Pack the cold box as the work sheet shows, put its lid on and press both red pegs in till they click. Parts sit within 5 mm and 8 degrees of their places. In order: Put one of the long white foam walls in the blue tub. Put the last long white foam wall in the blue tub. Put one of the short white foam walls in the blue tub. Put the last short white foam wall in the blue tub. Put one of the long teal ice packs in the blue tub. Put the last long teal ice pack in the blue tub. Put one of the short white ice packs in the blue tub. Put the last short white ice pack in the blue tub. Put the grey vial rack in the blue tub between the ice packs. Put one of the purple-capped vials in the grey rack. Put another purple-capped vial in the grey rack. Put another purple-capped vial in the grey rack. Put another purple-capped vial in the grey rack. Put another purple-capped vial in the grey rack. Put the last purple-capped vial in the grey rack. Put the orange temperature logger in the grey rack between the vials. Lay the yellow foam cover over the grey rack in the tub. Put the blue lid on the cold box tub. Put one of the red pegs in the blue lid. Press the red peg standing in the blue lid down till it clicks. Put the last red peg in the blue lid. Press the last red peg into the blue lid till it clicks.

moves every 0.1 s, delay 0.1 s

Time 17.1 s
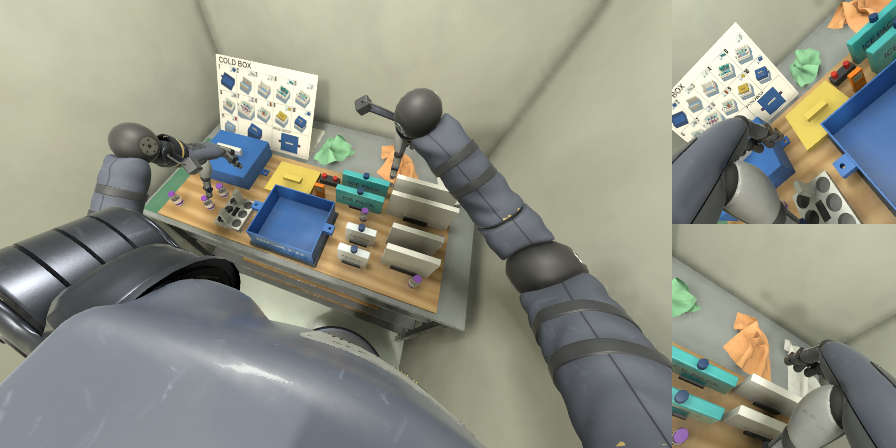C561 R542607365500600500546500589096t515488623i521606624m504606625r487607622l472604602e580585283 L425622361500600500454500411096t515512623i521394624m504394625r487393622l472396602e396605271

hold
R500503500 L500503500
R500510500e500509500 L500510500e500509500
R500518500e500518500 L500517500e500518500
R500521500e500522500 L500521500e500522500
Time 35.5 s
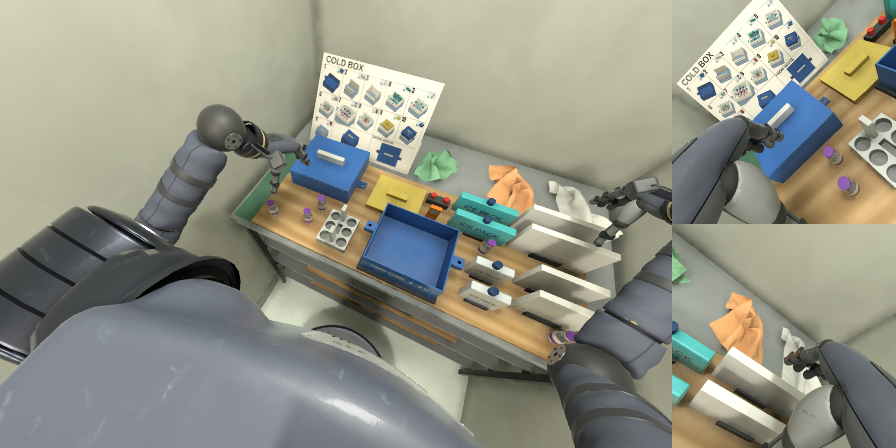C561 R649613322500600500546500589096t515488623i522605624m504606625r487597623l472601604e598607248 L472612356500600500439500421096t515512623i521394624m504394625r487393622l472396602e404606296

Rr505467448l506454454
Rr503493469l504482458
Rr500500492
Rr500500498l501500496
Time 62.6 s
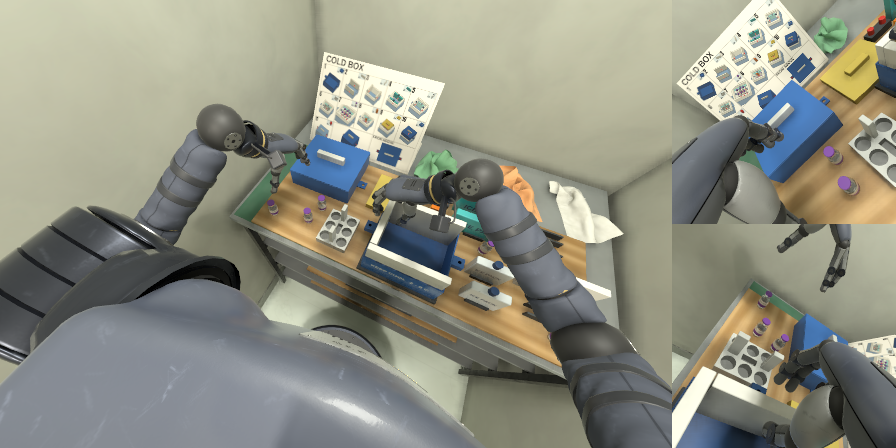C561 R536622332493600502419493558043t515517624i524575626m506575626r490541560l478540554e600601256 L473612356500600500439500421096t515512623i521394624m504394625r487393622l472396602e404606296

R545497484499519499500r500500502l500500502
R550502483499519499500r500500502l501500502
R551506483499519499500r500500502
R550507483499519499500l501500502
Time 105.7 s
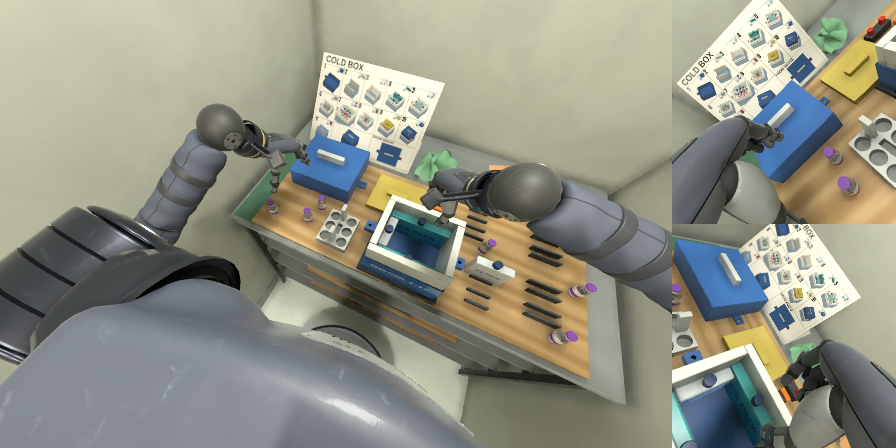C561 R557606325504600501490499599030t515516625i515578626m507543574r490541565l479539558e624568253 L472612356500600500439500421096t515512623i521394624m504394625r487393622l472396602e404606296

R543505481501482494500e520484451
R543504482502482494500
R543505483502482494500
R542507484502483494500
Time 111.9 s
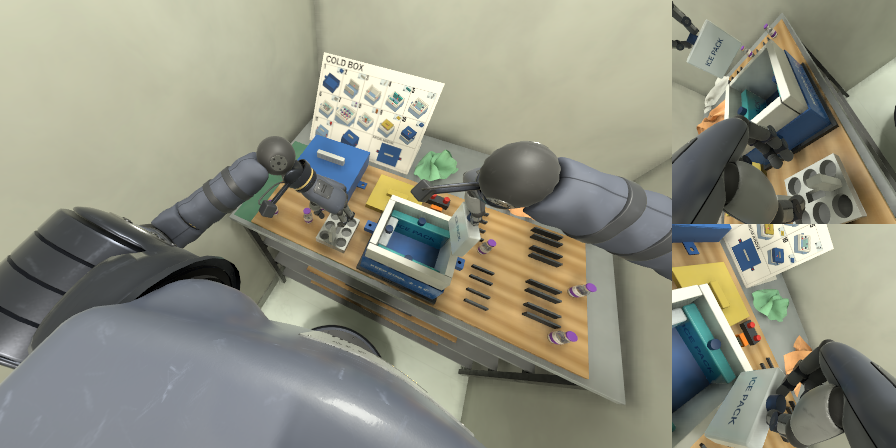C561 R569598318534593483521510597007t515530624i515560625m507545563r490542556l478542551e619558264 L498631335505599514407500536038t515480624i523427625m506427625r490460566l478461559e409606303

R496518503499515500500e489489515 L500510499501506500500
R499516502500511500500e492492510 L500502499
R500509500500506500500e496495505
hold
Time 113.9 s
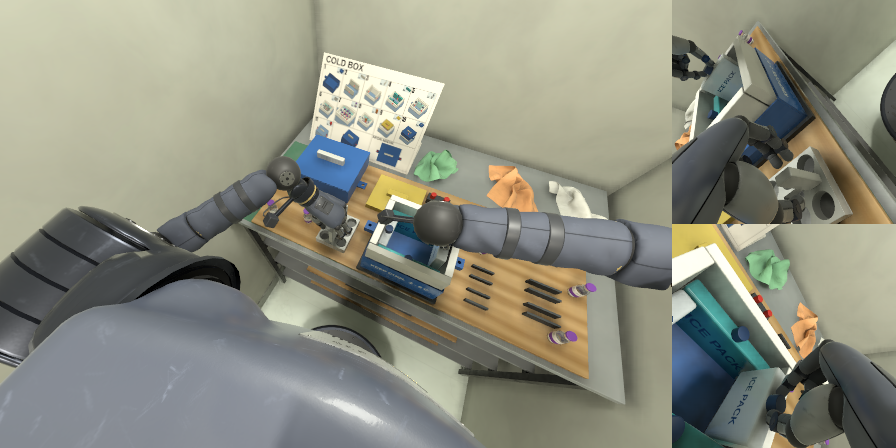C561 R567627316537591481545501589007t515530624i515560625m507545563r490542556l478542551e610561273 L498645334507599514411500545038t515480624i523427625m506427625r490460566l478461559e409608300

R501523498e494512502
R501516499
R501508499
hold
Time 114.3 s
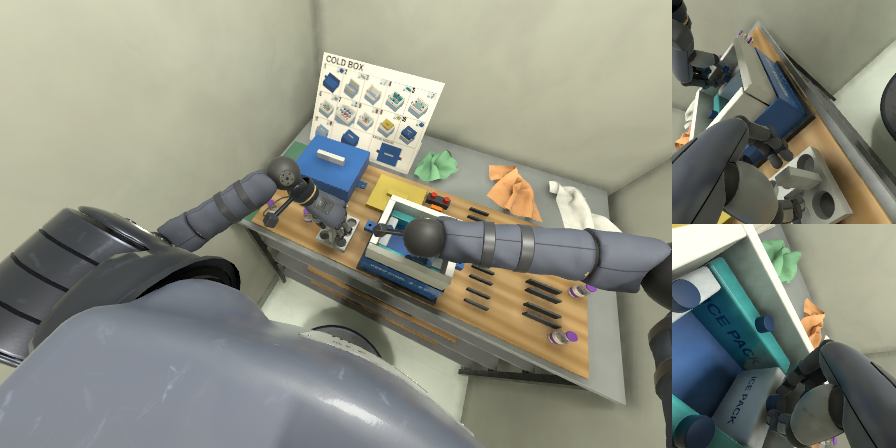C561 R568637316540589480545500589007t515530624i515560625m507545563r490542556l478542551e608566274 L498644334507599514411500545038t515480624i523427625m506427625r490460566l478461559e409608300

hold
hold
Rt501510497i502490497 L501502500t500496500i500504500m500504500
R501500500t501500500i500499500
Rt500498500i500501500 L502501500i500504500m500504500
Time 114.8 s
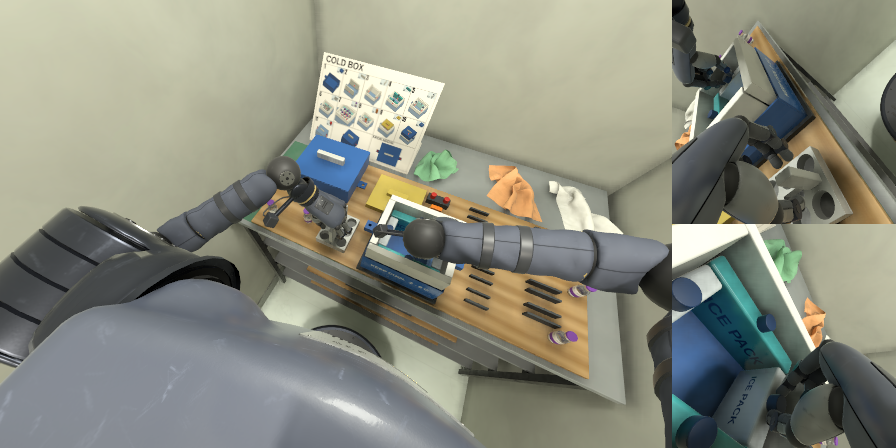C561 R568637316540589480545500589007t515530624i515560625m507545563r490542556l478542551e608566274 L498645334507599514411500545036t515479624i523428625m506428625r490460566l478461559e409608300

R500499500t500498500i500503500 L501501500t500497500i500504500m500504500
Rt500497500i500504500 Li500504500m500504500
Rt500493500i499509500m500500502r500499502l500499501 Lt500497500i500504500m500504500
Rt500490500i499513500m500500504r501497503l501498505 Lt500497500i500504500m500504500
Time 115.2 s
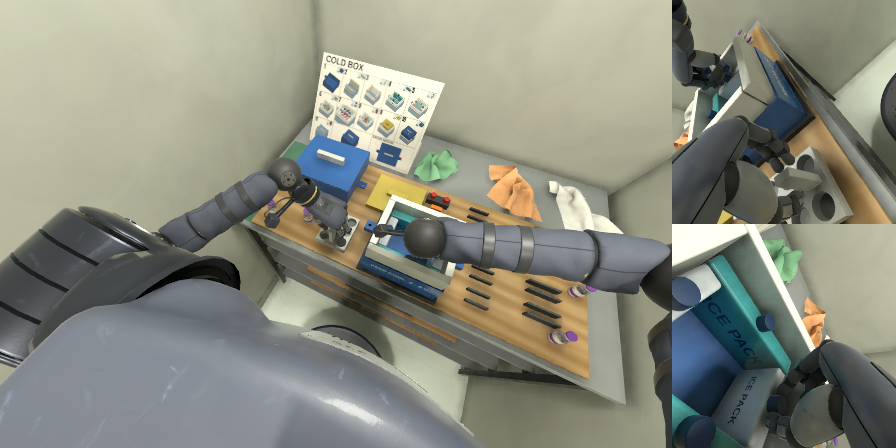C561 R568637316540589480545500589013t515527625i515565626m507545563r490542556l478542551e608566274 L498645334507599514411500545026t515474624i523434625m506434625r490460566l478461559e409608300

Rm499500506r500499506l500499503 Lt500497500i500504500m500504500
Rm499500506r500500504l501498503 Lt500497500i500504500m500504500
Rm499500505r500500503l501498503 L501499499t500497500i500504500m500504500
Rm500499505r500500502 Lt499497500i500504500m500504500
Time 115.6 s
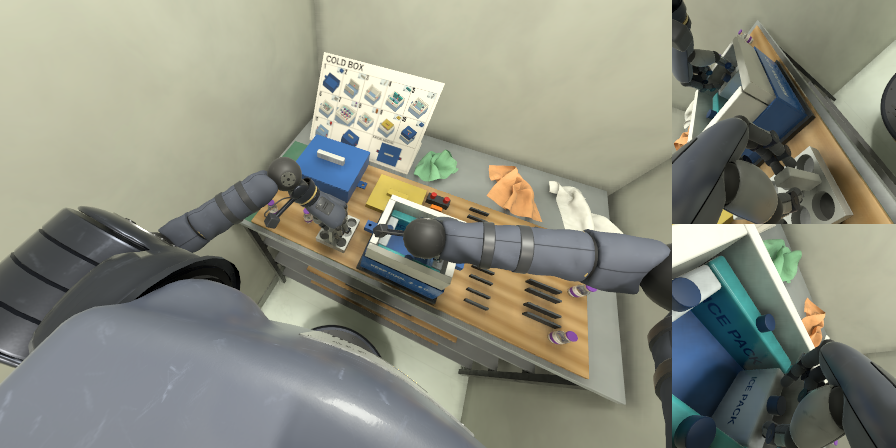C561 R568637316540589480545500589027t515518625i515576626m506545569r490540561l478540555e608566274 L498645334507599514411500545018t516471624i523438625m506439625r490460566l478461559e409608300

Rm500500502r500500502l500500502 Lt499496500i500504500m500504500
Rm500500502r500500502 L500500500t500496500i500505500m500504500
Rm500500501r500500502l500500501 Lt500496500i500505500m500504500
Rr500500502l500500502 Lt500499500i500501500m501500500
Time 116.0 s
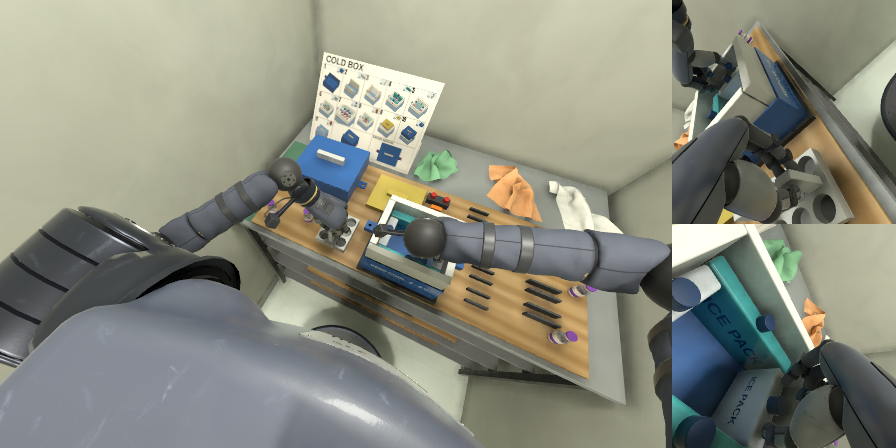C561 R568637316540589480545500589028t515517625i515577626m506544573r490540564l478539558e608566274 L498645334507599514411500545010t515468624i524443626m506443625r490460566l478461559e410608300

Lt501492497i499503498m500503498r500500499
Lt502483494i498507497m499507496r500500497l501499498
Lt502477492i498510496m499510495
Lt502479492r500500497l501499497
R500499499 L500498500i498511495m500510495r500500497
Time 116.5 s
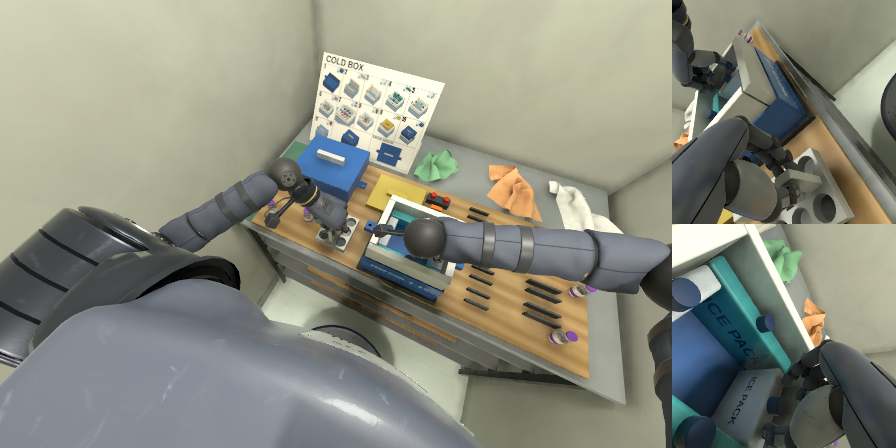C561 R568637316540589480545500589028t515517625i515577626m506544574r490540566l478539560e608566274 L498645334507599514411500545007t515466624i523444625m506444625r490460564l479460558e410608300

R500488499 L500488500500496500500l500500498
R501474500500499501500 L501475500500492500500r500500497l500500498
R505466501501494504500 L501464499499488501500e500497504
R511466501503489506500 L501456500499484502500m498511495r500500497l500499498e503498507
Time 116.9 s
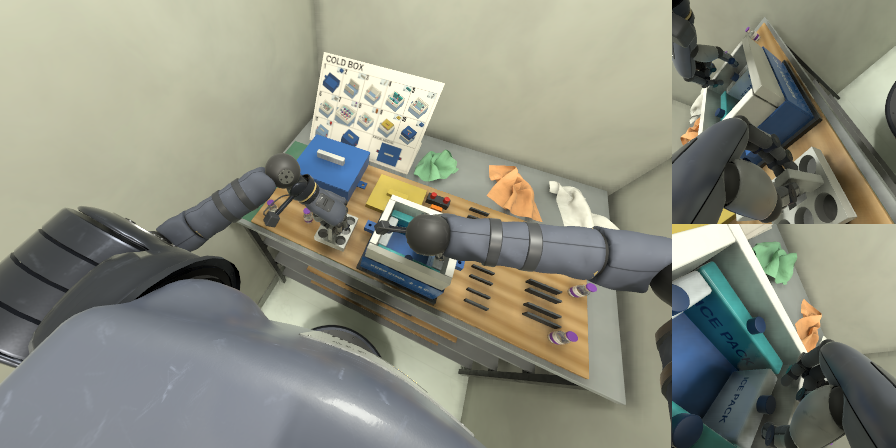C561 R569630316539590481543501590028t515517625i515577626m506544574r490540566l478539560e612561271 L499638334506599514407500538007t515465624i523444625m507444625r490460560l479460554e409607301

R522474502503486508500 L504455499499482501500
R531485505502484509500 L508458499499481501500i499511496r500499497l500499498
R539495508502484509500i500499500e534484447 L514463498499481501500
R545502510502484510500e529487444 L519467496499482501500
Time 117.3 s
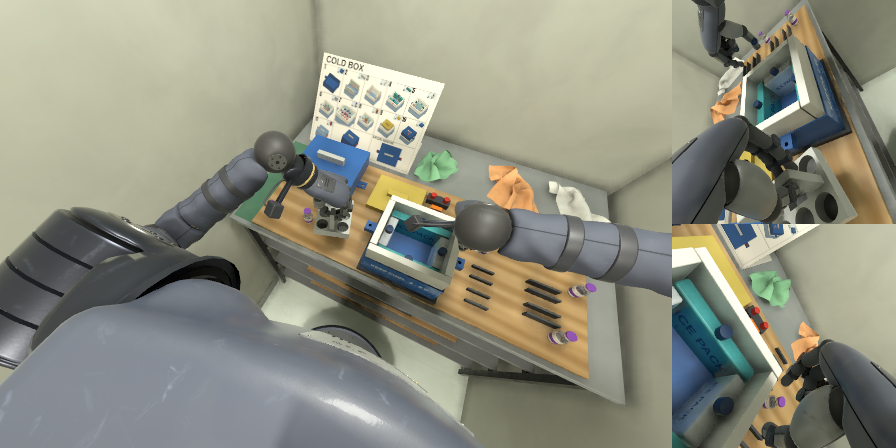C561 R577621318532594491526501597028t515517625i515577626m506544574r490540566l478539560e623554259 L500621334501599513401499515007t515466624i523444625m505444625r491459558l479459553e412607305

R548509510502484510500 L524472495499482501500r499499499l500499499
R548514508501484510500 L530476494499481501500
R544520508500484510500 L536480492498481501500e551501524
R538525509500485510500 L540483491498482501500r500498499e547490529
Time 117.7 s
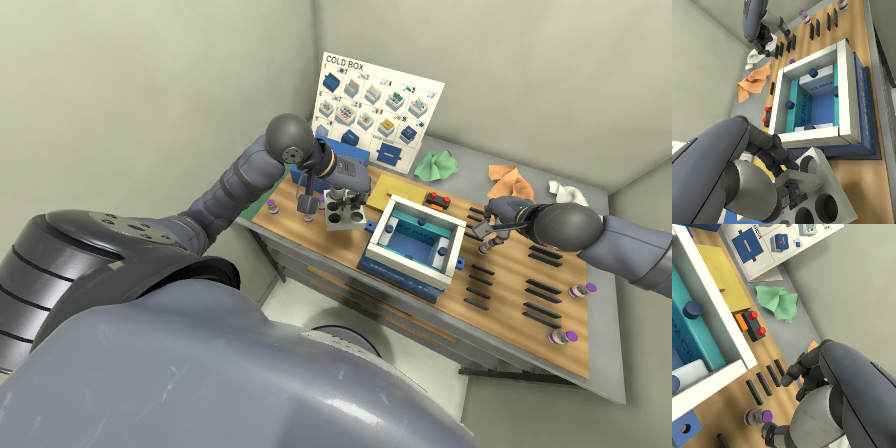C561 R598625322518598499498501600028t515517625i515576626m506544574r490540566l478539560e633550234 L512607331495599511402497483007t515466624i524444625m505444625r490458556l478458551e434609317

R529528508500486509500 L539487492499483501500e540482531
R520529506499487508500 L535489494499485500500e536480528
R514528504499488507500 L535490494499485499500e537478525
R510526502499490505500 L539489492498483499500e543474524
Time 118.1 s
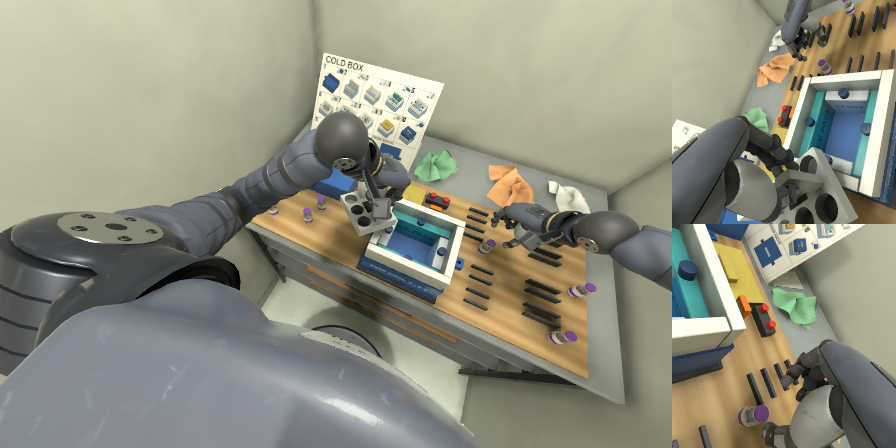C561 R608636325506600500479501598028t515517625i515576626m506544574r490540566l478539560e633550234 L526602328492599508408496462007t515466624i524444625m505444625r490457556l478458551e447603327

R505521500500493504500 L542489491498482500500e547469521
R502511500500496502500 L543489491499482500500e548465517
L541491491499481500500e545466512
R499500499500500500500 L536496492498481499500e541470506
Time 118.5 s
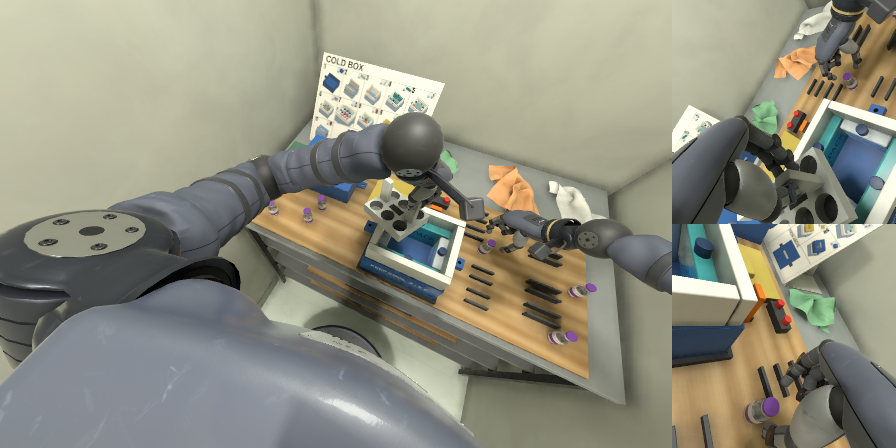C561 R611644326500600500469500595028t515517625i515576626m506544574r490540566l478539560e632554237 L547597324490599503424494436007t515466624i524444625m505444625r490457556l478458551e472586337

L530503494498482499500e533476502
L524511495499482499500e525482500
L518517496499483499500e518487499
L510520497499486499500e510492499
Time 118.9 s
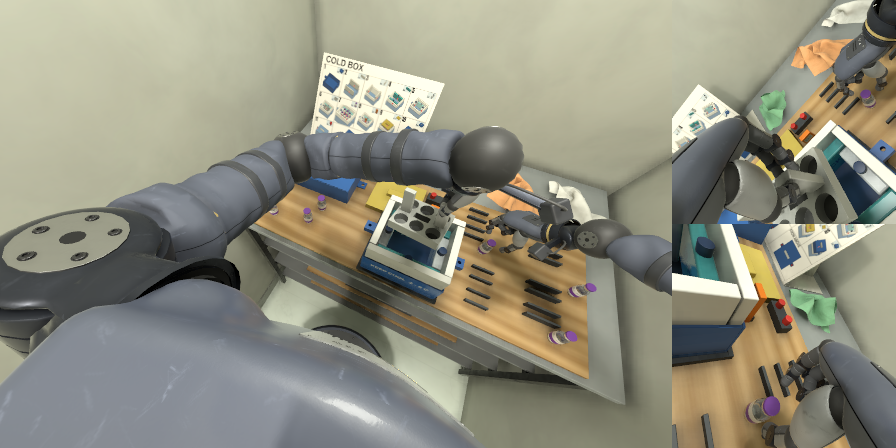C561 R611644326500600500469500595028t515517625i515576626m506544574r490540566l478539560e632554237 L559599321491600498442493419007t515466624i524444625m505444625r490457556l478458551e482579337

L504517499499490499500e504496500
L500509500500495499500e501499500
Le500500500
hold
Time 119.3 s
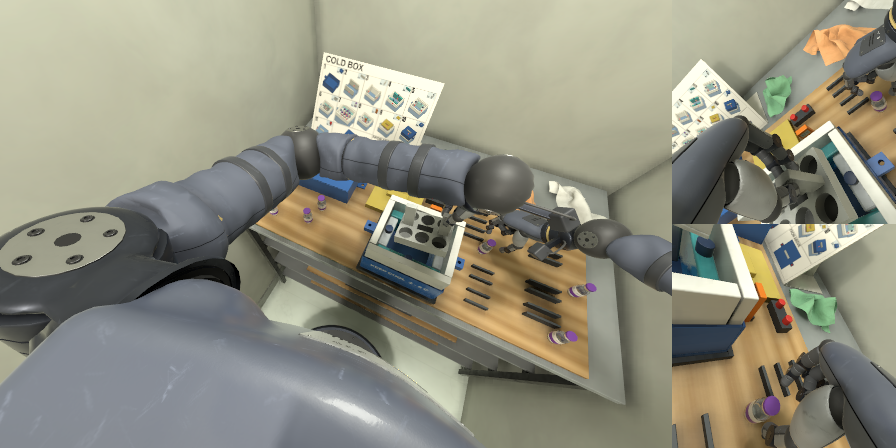C561 R611644326500600500469500595028t515517625i515576626m506544574r490540566l478539560e632554237 L562606320492600496455493411007t515466624i524444625m505444625r490457556l478458551e485577337

hold
R501510501 L500512502499500501500e496495504
R501518501 L500523504498500501500e493490507
R500514501 L500523505498500501500e494490507
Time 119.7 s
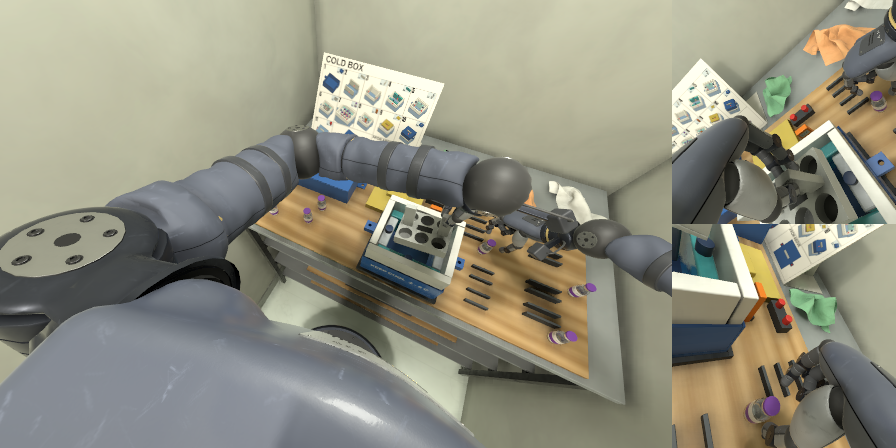C560 R611646326500600500469500595028t515517625i515576626m506544574r490540566l478539560e632555238 L562608320492600496455493411007t515466624i524444625m505444625r490457556l478458551e485576338

L500518504e496497503
L500511502499500500500e498502500
L499507502e497503500
L498504501502500499500e498502500
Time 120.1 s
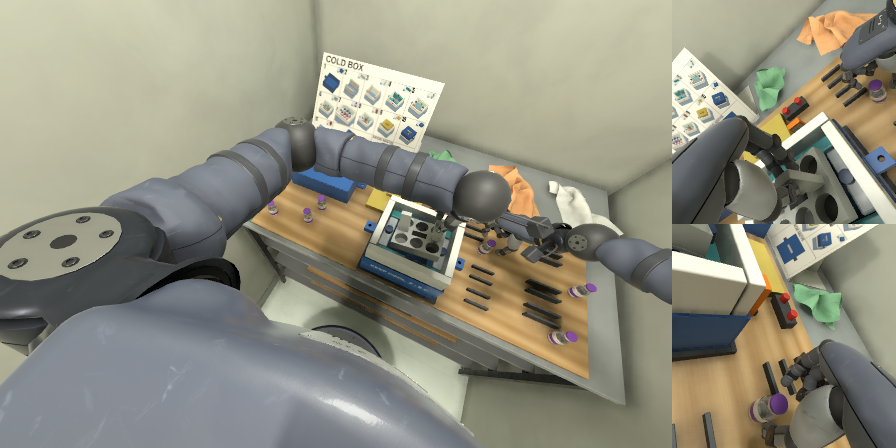C561 R611649326500600500469500595028t515517625i515576626m506544574r490540566l478539560e631557239 L562617322491599493455490411007t515466624i524444625m505444625r490457556l478458551e483574339

R500500500 L498502500504500498500e498502500
L496502497505500497500
L495502495505500497500
L495502496505500498500
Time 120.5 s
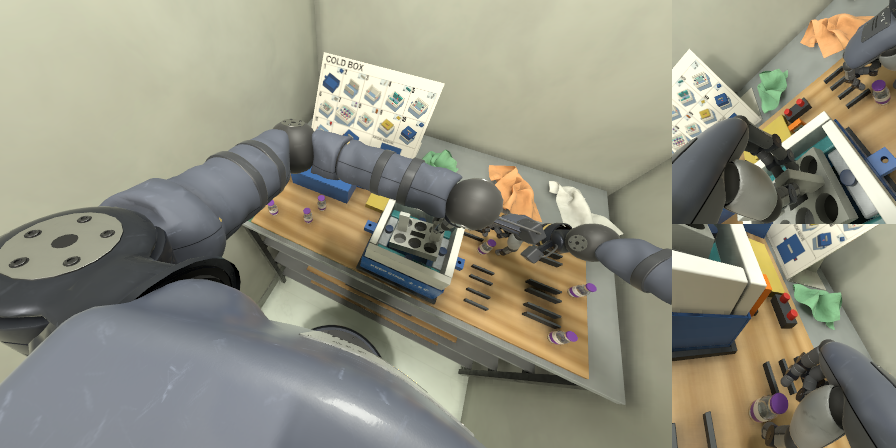C561 R611649326500600500469500595028t515517625i515576626m506544574r490540566l478539560e631557239 L561618322494600498455496411007t515466624i524444625m505444625r490457556l478458551e481575339

L496503497504500499500
L499505497503499501500
L502507497503500504500i497511496m500511494
L505508497504500506500
